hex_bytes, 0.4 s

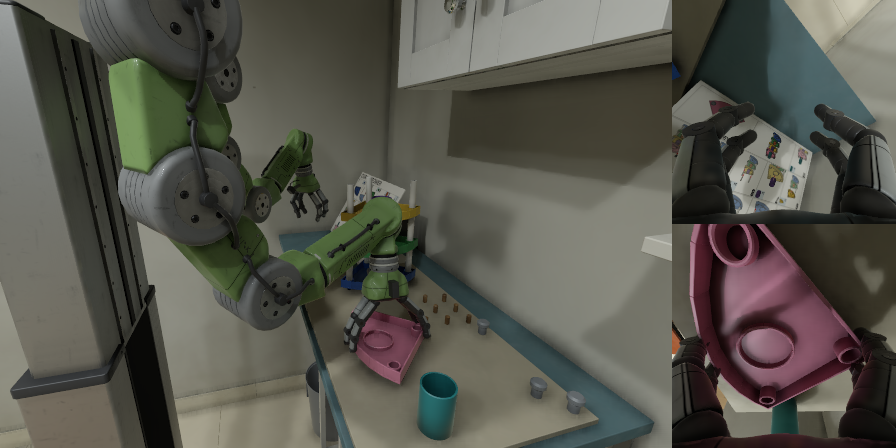R 107 437 599, 6 98 -20, 96 0 27, 126, tips 19 -82 141, 18 82 141, -18 82 141, -18 -82 141. L -90 311 1130, 11 98 17, -84 0 55, 66, tips 18 41 147, 18 -41 147, -18 -41 147, -18 41 147. Base. Camera 478, 0 29 96, 100 0 0

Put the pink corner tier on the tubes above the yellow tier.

8268275CC7A580765400080080080080080080080080080080080080080080080080080080079A800800800800800800800800800800800800800800800
